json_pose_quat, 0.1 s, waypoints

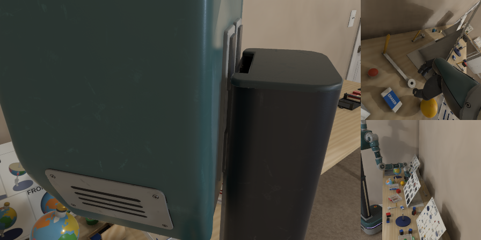R 364 -443 71, 0 0 -100, -28 -96 0, 46, tips 15 16 125, 24 77 125, 7 77 125, -10 40 66, -21 39 60. Base. Camera -78 261 709, 27 -86 -44, -96 -29 -2
{"arm": {"position": [0.364, -0.443, 0.071], "rotation": [0.000, -0.990, 0.140, 0.002], "gripper": 0.046, "thumb": [0.015, 0.016, 0.125], "index": [0.024, 0.077, 0.125], "middle": [0.007, 0.077, 0.125], "ring": [-0.010, 0.040, 0.066], "little": [-0.021, 0.039, 0.060]}, "base": [0.000, 0.000, 0.000]}

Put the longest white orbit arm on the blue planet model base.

{"arm": {"position": [0.365, -0.442, 0.060], "rotation": [0.002, -0.991, 0.137, 0.001], "thumb": [0.015, 0.015, 0.124], "index": [0.024, 0.078, 0.125], "middle": [0.006, 0.077, 0.125]}}
